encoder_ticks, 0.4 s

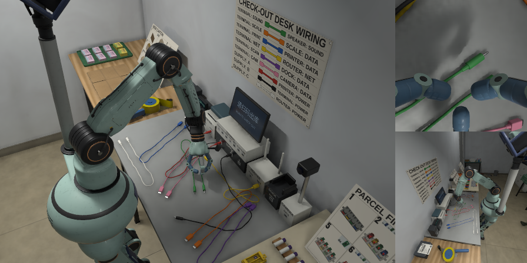R joints -10 46 112 137 -42 36, 406 -37 46, -15 -48 -87, -96 -15 25, 24, tips 0 -20 133, 17 10 133, -17 10 133. Torso joints 322. Base. Camera -78 -919 1112, 36 68 -63, 88 -47 0
1930,2575,3318,3607,1572,2463,24,0,-20,133,17,10,133,-17,10,133,322,0,0,2048

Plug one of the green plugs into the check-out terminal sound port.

1950,2586,3313,3608,1577,2459,23,0,-20,133,17,10,133,-17,10,133,322,0,0,2048
